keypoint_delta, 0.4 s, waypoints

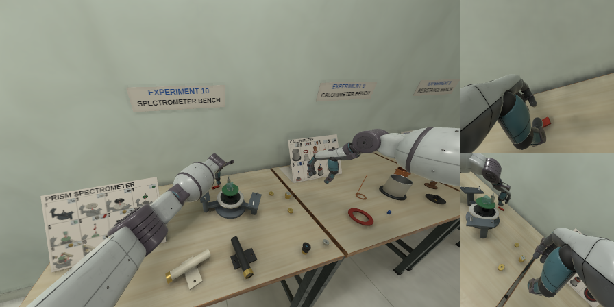R 426 446 590, 1 100 0, -48 1 88, 50, tips 21 22 153, 34 93 155, 9 93 154. L -96 650 803, 10 99 6, 52 0 -86, 17, tips 24 -32 134, 26 -84 135, 9 -54 93. Base. Head -9 29. Camera 1559, 0 48 88, 100 0 0

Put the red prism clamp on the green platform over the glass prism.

R500500500497500504502500496t500500500i500500500 L497538488501500497498499505t500500500i500500500m500500500 B500500500 E500500
